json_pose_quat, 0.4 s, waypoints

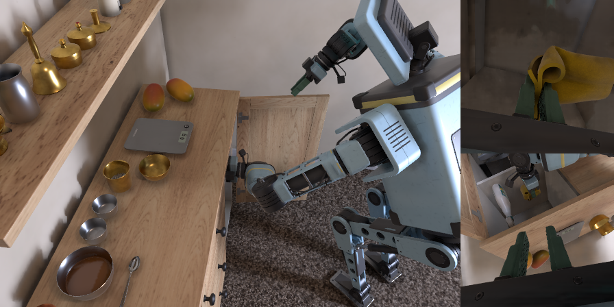R 439 208 948, 28 59 -76, -69 67 27, 24. L 605 479 592, 71 71 -3, -2 -2 -100, 8. Camera -258 1027 1687, 56 -43 -71, -61 -79 0
{"right": {"position": [0.439, 0.208, 0.948], "rotation": [0.248, -0.323, 0.881, 0.242], "gripper": 0.024}, "left": {"position": [0.605, 0.479, 0.592], "rotation": [0.642, -0.664, 0.275, -0.266], "gripper": 0.008}}

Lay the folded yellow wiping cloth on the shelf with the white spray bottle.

{"right": {"position": [0.439, 0.209, 0.947], "rotation": [0.249, -0.320, 0.881, 0.242]}, "left": {"position": [0.633, 0.504, 0.588], "rotation": [0.640, -0.663, 0.278, -0.269], "gripper": 0.007}}
